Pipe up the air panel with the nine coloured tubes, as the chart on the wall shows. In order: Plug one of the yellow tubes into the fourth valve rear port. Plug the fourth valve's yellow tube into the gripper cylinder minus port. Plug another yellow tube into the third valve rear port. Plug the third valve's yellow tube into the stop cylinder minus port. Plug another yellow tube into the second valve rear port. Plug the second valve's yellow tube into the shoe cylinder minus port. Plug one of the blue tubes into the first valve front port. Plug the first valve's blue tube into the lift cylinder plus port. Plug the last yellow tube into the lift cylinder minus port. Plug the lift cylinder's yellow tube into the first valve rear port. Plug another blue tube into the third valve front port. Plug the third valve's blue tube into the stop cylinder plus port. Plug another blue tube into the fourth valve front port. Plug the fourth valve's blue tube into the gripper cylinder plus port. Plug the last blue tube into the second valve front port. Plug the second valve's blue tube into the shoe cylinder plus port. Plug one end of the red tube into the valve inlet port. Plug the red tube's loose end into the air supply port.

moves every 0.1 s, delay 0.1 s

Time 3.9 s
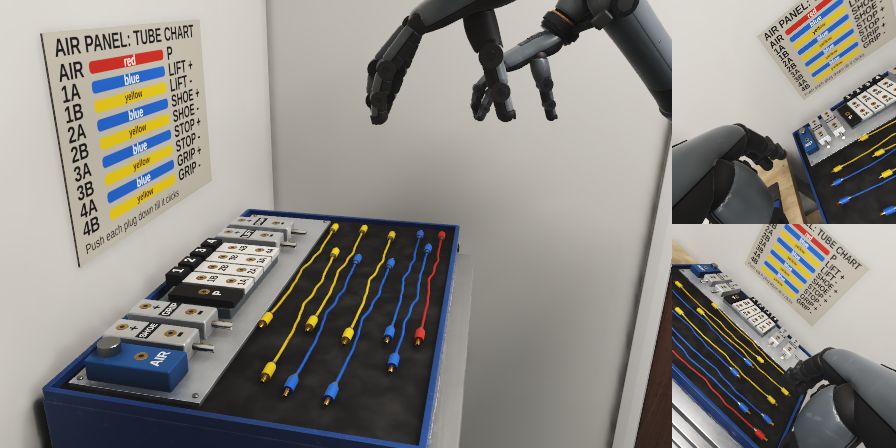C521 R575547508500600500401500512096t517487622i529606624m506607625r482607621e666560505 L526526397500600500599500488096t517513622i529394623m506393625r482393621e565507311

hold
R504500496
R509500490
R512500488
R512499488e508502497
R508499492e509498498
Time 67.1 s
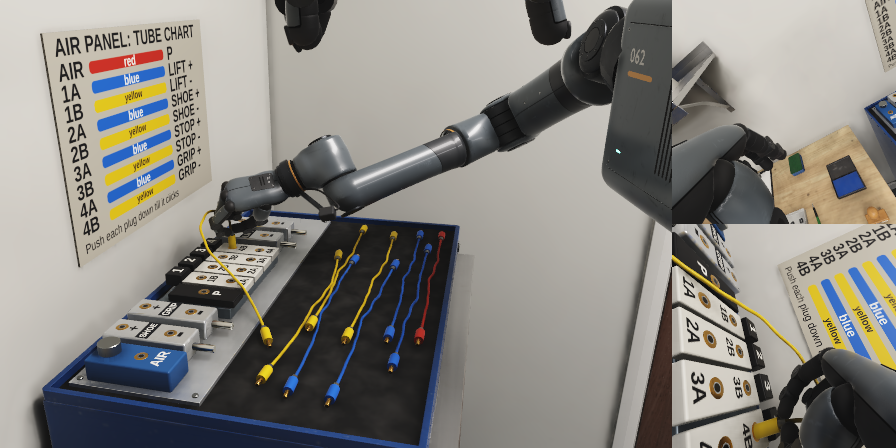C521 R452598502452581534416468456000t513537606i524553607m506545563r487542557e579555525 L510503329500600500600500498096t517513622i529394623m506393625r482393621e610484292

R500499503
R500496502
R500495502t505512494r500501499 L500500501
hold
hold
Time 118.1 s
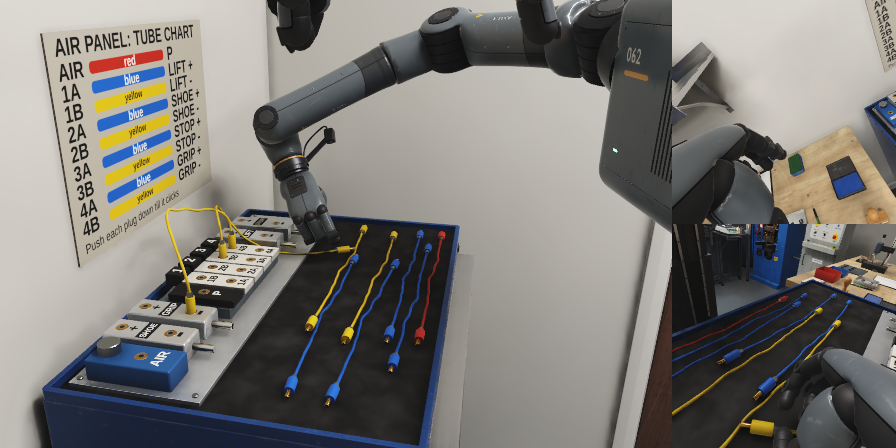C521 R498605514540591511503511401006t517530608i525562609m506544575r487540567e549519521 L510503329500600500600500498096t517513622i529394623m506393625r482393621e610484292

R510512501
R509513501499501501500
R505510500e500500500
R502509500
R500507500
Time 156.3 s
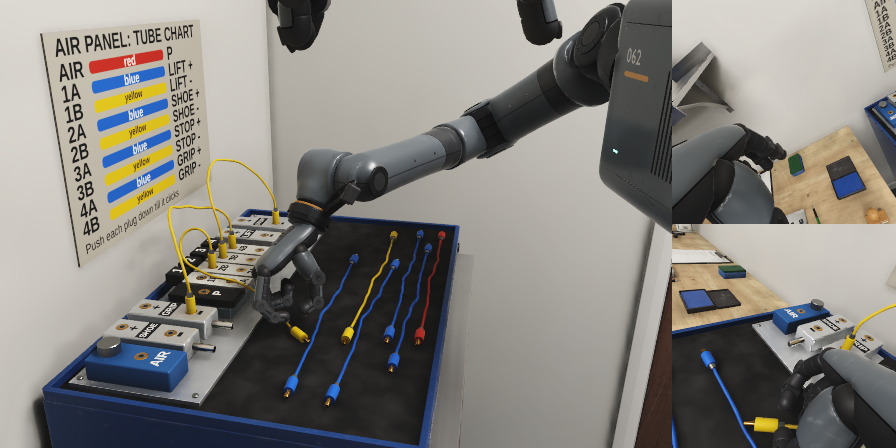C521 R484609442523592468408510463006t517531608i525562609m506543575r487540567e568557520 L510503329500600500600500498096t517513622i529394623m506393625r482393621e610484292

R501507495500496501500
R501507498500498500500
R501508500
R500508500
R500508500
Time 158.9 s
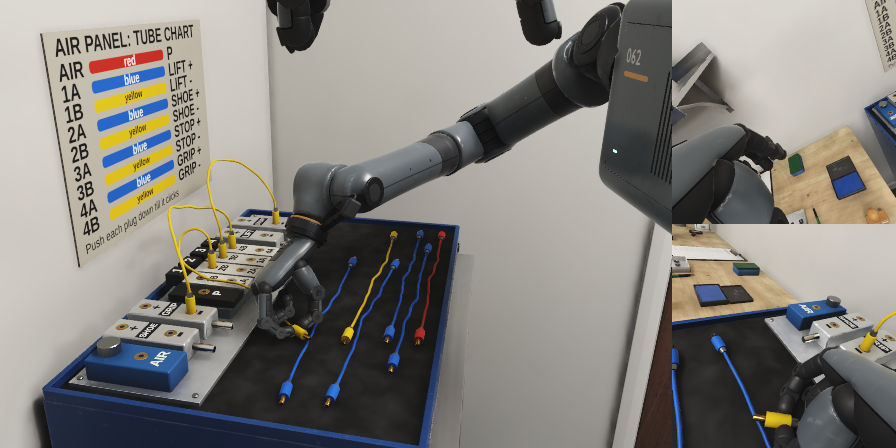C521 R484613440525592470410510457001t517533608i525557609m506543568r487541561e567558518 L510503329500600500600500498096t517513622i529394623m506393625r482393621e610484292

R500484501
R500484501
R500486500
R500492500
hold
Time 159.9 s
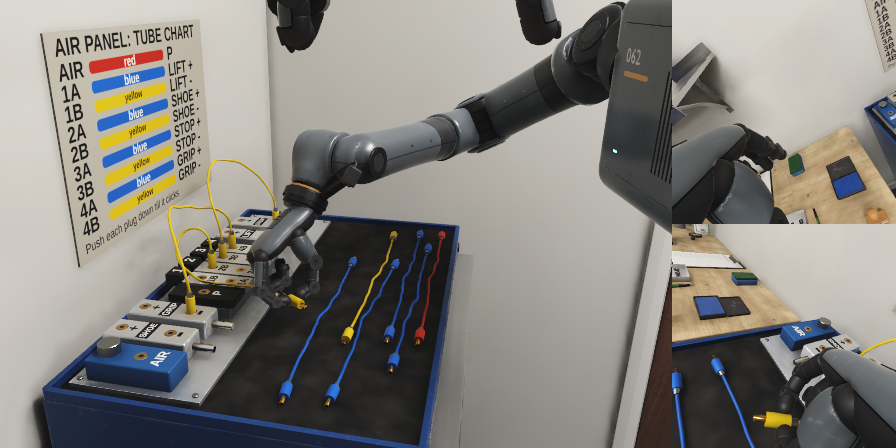C521 R482599440521594474410509458001t517533608i525557609m506543568r487541561e564554520 L510503329500600500600500498096t517513622i529394623m506393625r482393621e610484292

R480468489515501514500i500496498r500501498
R476478487517501517500m500501498
R474486486518501518500t501504498
R474490486518501518500t501505498i500495498m500500498r500500499
R474490485518501519500m500500498r500500498
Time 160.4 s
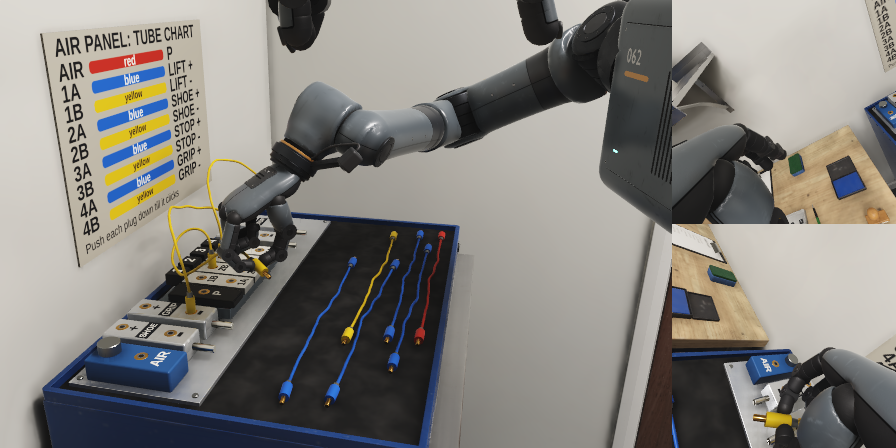C521 R471585436497600498408497460001t517533608i525557609m506545567r487542559e552551513 L510503329500600500600500498096t517513622i529394623m506393625r482393621e610484292

R474490485518501519500t501506497i499494497r500501498
R473491485518501519500t501507497i499493496e477495474
R473493486518501518500t502508497m500500499
R475497488517501517500
R478503490515501515500t502508497i499493496
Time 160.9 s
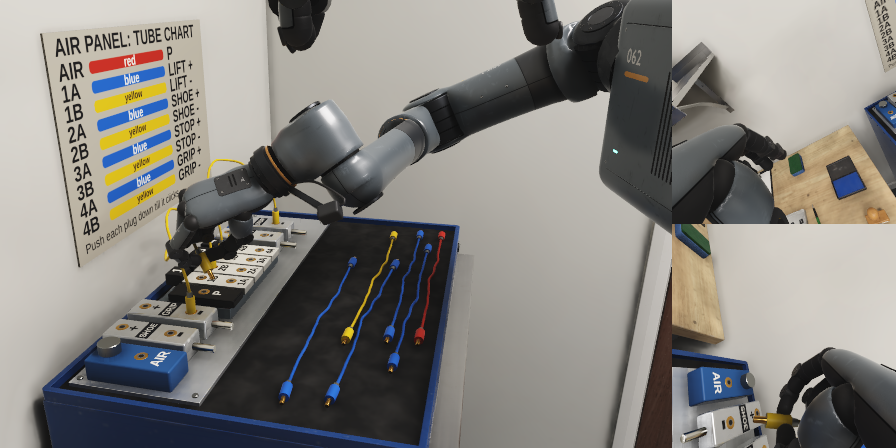C521 R453578429462585535412479457000t516534607i525556609m506545564r486543557e540549499 L510503329500600500600500498096t517513622i529394623m506393625r482393621e610484292

R484515496511501512500
R491525502508500509500
R495531505506500506500
R495531505505500505500t502505498i500494497
R496528504504500504500t502503499i500496498e502506495
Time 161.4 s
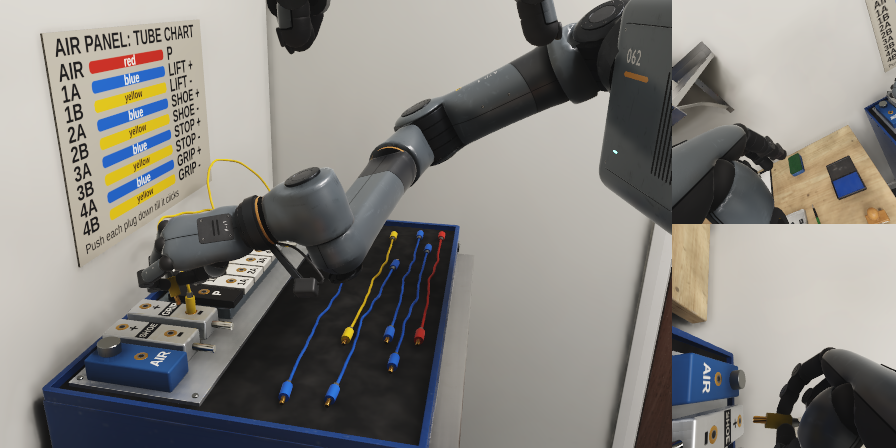C521 R445585427447568551417471453000t516534608i525556609m506545564r486543557e538553490 L510503329500600500600500498096t517513622i529394623m506393625r482393621e610484292

R498523503503500503500m500500501r500499501
R498513502502500502500t502504498
R500504501t501504498m500500502
Rr500500501
hold
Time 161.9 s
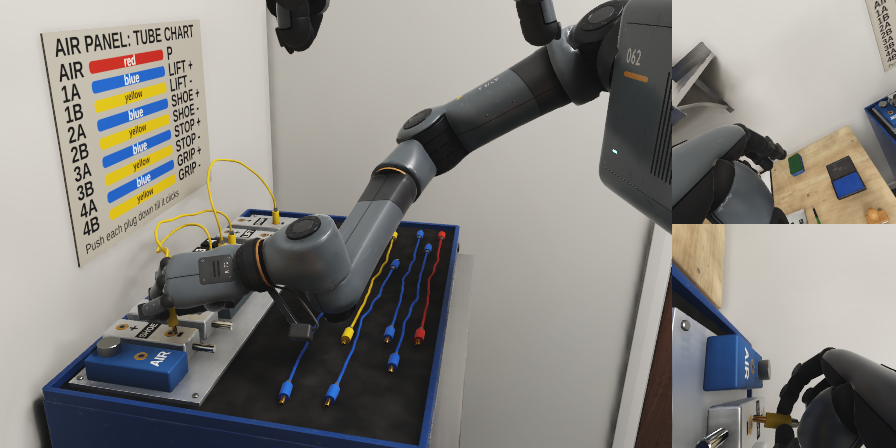C521 R443596429444561556418469451000t517533608i525556609m506545565r487542558e538555488 L510503329500600500600500498096t517513622i529394623m506393625r482393621e610484292

hold
hold
R498502503500500501500t502505498
R496503505500500503500i500495498m500500499r500500499
R496503505
R497502503t501505498m500500498
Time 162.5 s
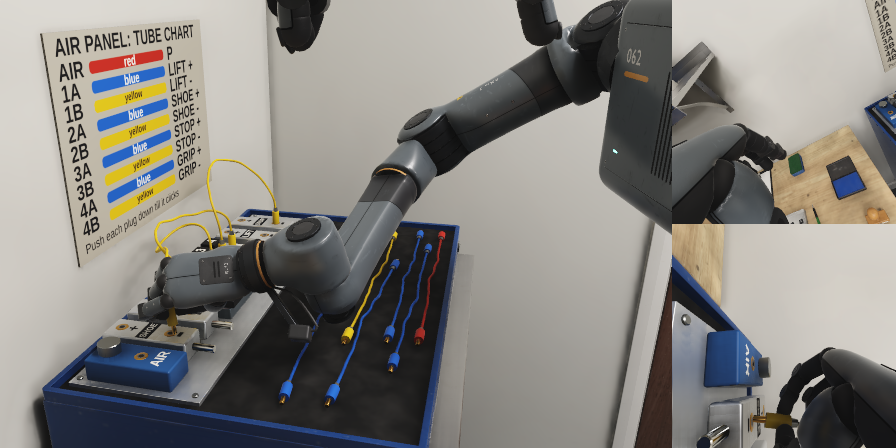C521 R442596431443560556419468451000t517533608i525556609m506545566r487542558e539556488 L510503329500600500600500498096t517513622i529394623m506393625r482393621e610484292

R497501502
R498500501
R498501501
R497501502
R497501502
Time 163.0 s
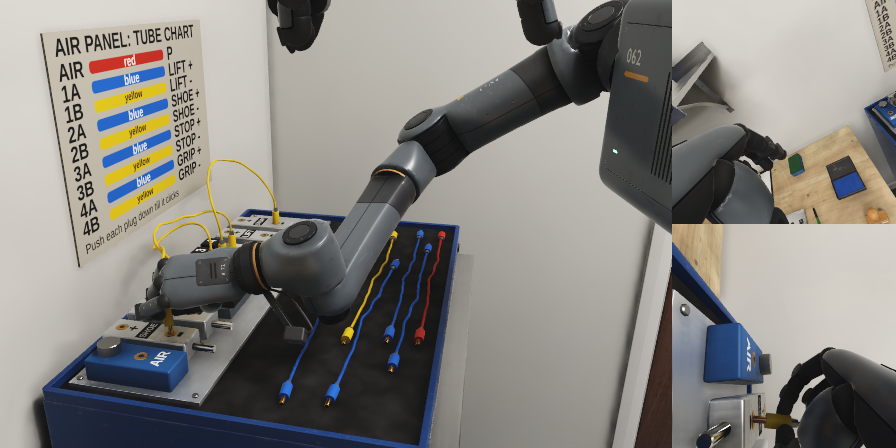C521 R441597432442560556419467451000t517533608i525556609m506545564r487542557e539556488 L510503329500600500600500498096t517513622i529394623m506393625r482393621e610484292

R498502501
R501502499
R503501497
R504500495
R504500495500501500500
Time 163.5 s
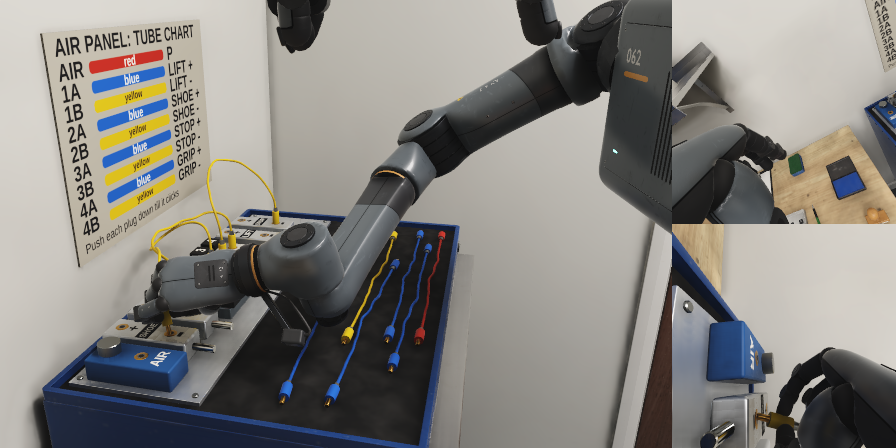C521 R441598432442560556419467451000t517534608i525556609m506545564r487542557e539556488 L510503329500600500600500498096t517513622i529394623m506393625r482393621e610484292

R503501496
R502502497
R502504498
R501505500
hold
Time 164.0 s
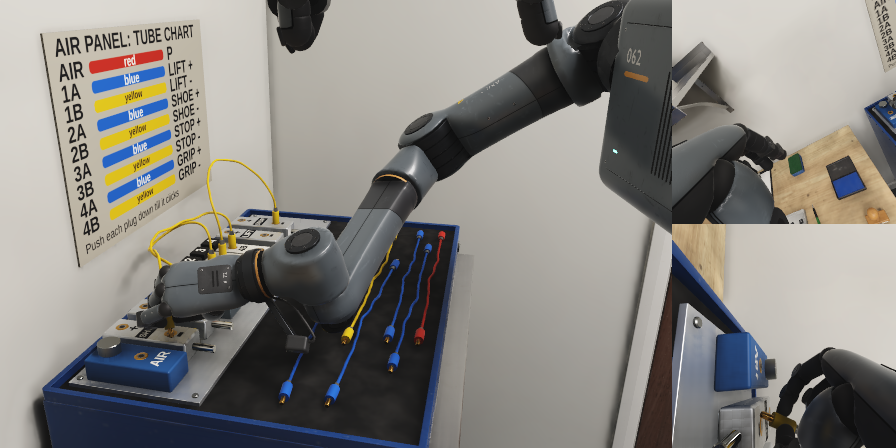C521 R442599430443560556419467452000t517534608i525556610m506545564r487542557e539557486 L510503329500600500600500498096t517513622i529394623m506393625r482393621e610484292

R500501500
hold
hold
hold
R501501500
R501502499
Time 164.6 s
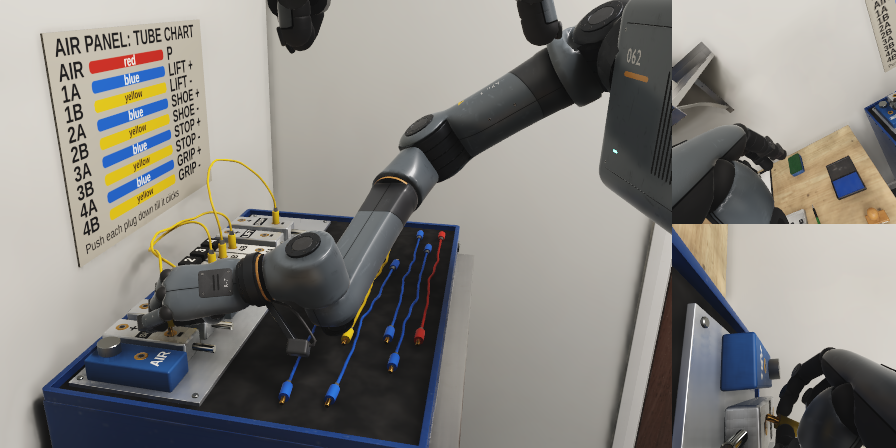C521 R442600430443560556419467452000t517534608i525556610m506545564r487542557e539557486 L510503329500600500600500498096t517513622i529394623m506393625r482393621e610484292

R500503499i500495496r500501499
R499502500t502506498i500494495
R498502501t502507498i499493495
R499502502i499492495
R501501502t503508497i499491494
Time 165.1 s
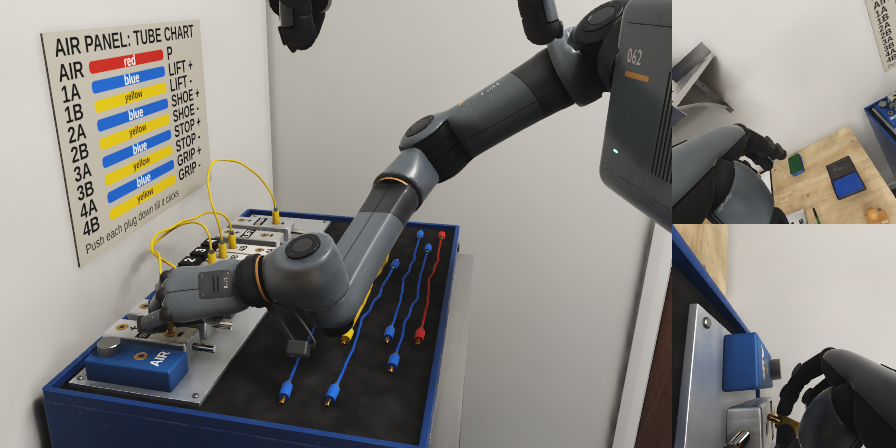C521 R442600430443560556419467452000t516534607i525556609m506545564r486543557e539558486 L510503329500600500600500498096t517513622i529394623m506393625r482393621e610484292

Rt503509497i499490494
Rt503510496i499489493
R500501500
hold
hold
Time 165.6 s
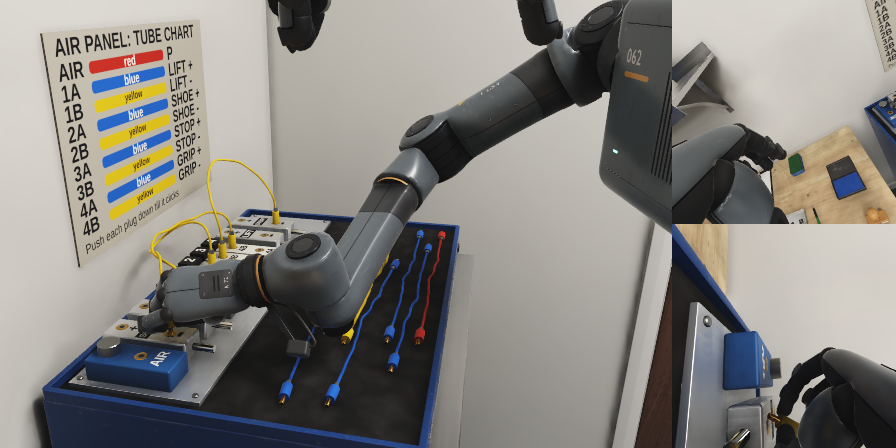C521 R442600430443560556419467452000t516534608i525556609m506545564r486543557e539558486 L510503329500600500600500498096t517513622i529394623m506393625r482393621e610484292

hold
R500498500
R500494500
R499492500t503508497i499491494
R499492500t503505499i500493496
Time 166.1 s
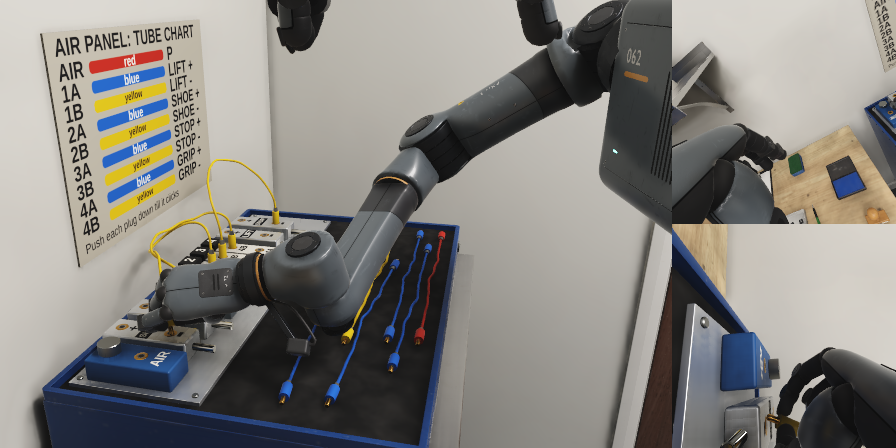C521 R442599430443560556419467452000t516534608i525556609m506545564r486543557e539557486 L510503329500600500600500498096t517513622i529394623m506393625r482393621e610484292

R500495500t503504499i500494496
Rt502504499
hold
hold
R500501500504500500500
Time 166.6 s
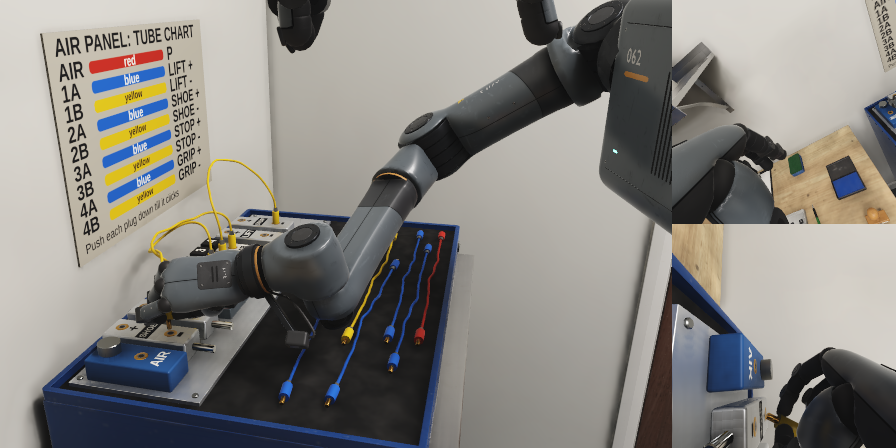C521 R442597430443560556419467452000t517533608i525556609m506545564r486543557e539557487 L510503329500600500600500498096t517513622i529394623m506393625r482393621e610484292

R500501500507500501500
R500502500511500501500e495496493
R500503500514500501500
R500504501514500501500
R500504500513499501500
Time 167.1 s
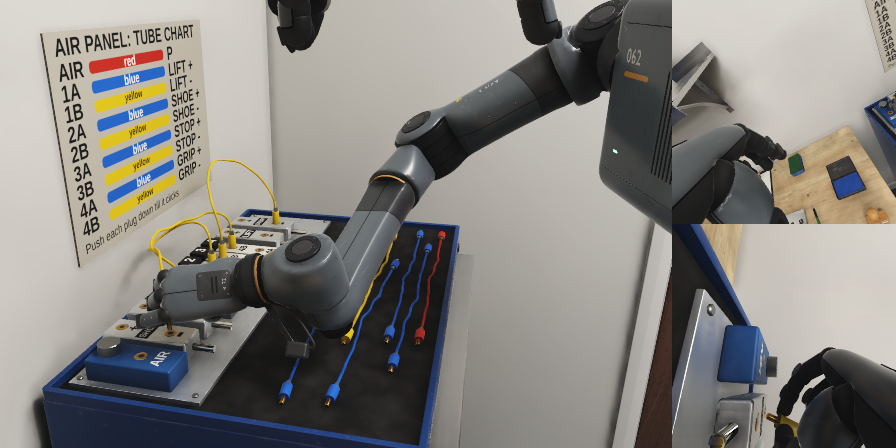C521 R442598430442549565419474447000t517533608i525556609m506545564r486543557e537556483 L510503329500600500600500498096t517513622i529394623m506393625r482393621e610484292

R500503501510500500500
R500502501507500500500
R500501500
R499502500501500500500
R499502501
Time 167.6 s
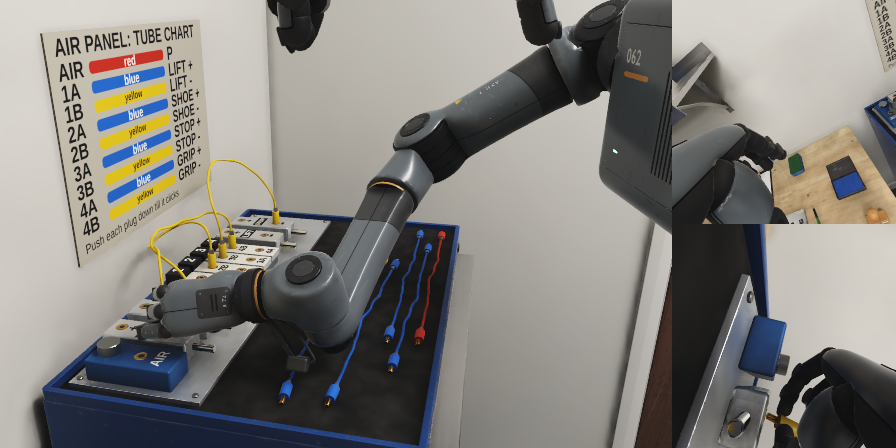C521 R442599431442538572419483444000t517533608i525556609m506545564r486543557e536556480 L510503329500600500600500498096t517513622i529394623m506393625r482393621e610484292

R499502501
R499502501
R499502501
R499503501
R499503501t502506497
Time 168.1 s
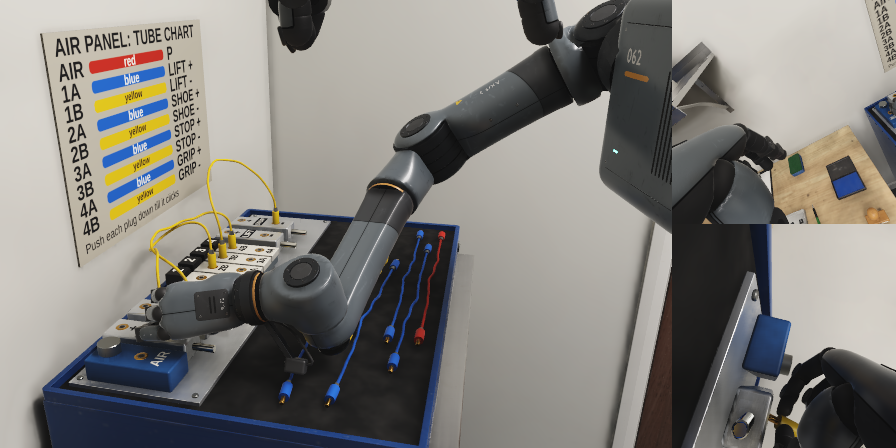C521 R441599431442537572419483444000t517533608i525556609m506545564r486543557e536556480 L510503329500600500600500498096t517513622i529394623m506393625r482393621e610484292

R499503501t502507497i499493496
Rt502508497i499492495
Rt502509497i499491495
Rt503510496i499490494
R500502501
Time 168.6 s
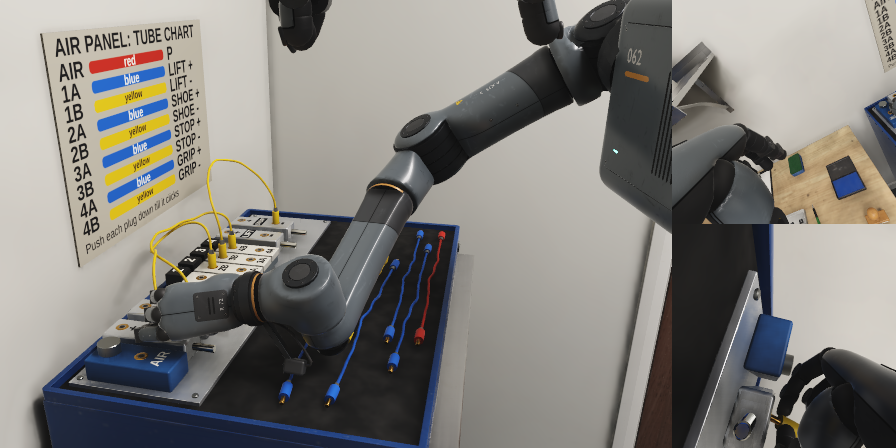C521 R441600431442537572419483444000t516534608i525556609m506545564r486543557e536556480 L510503329500600500600500498096t517513622i529394623m506393625r482393621e610484292

hold
hold
R501502500
R502502499
R503502498
R504503497
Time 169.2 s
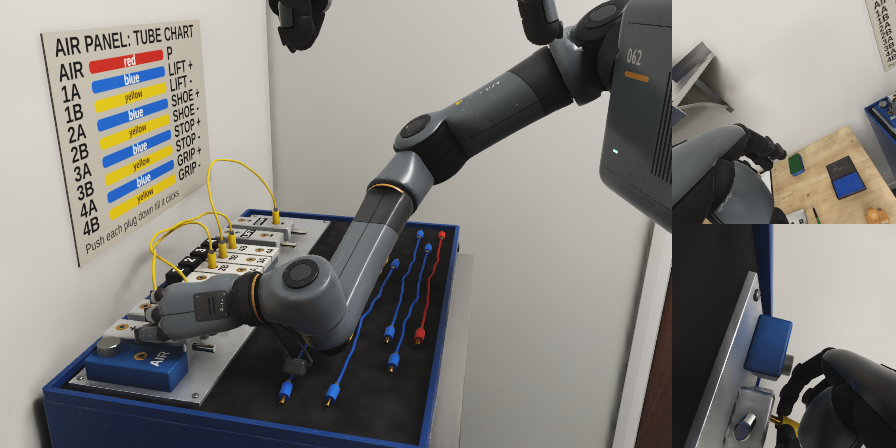C521 R441600431442537572419483444000t516534608i525556609m506545564r486543557e536556479 L510503329500600500600500498096t517513622i529394623m506393625r482393621e610484292

R504503496
R504503496
hold
hold
hold
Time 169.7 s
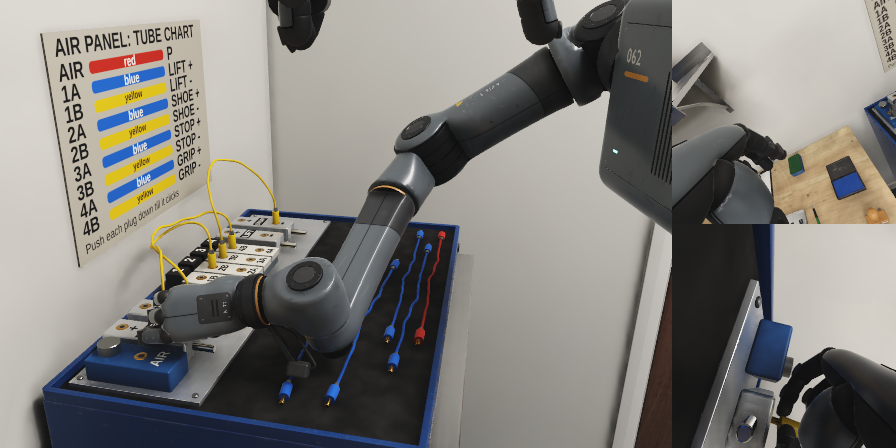C521 R442600430442537572419483444000t515534608i525556609m506545564r486543557e536557479 L510503329500600500600500498096t517513622i529394623m506393625r482393621e610484292

hold
hold
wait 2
Rt505510495i499489493
hold
hold
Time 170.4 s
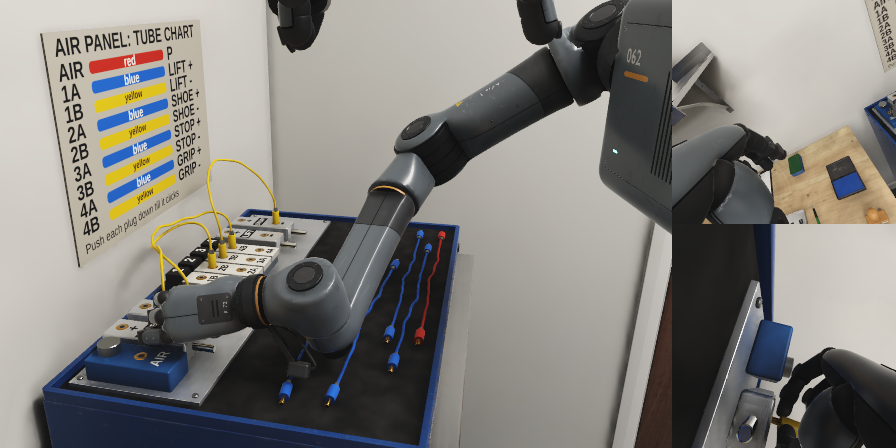C521 R442600430442537572419483444000t515534608i525556609m506545564r486543557e536557479 L510503329500600500600500498096t517513622i529394623m506393625r482393621e610484292

R502501497
hold
R502502496
R503502496
hold
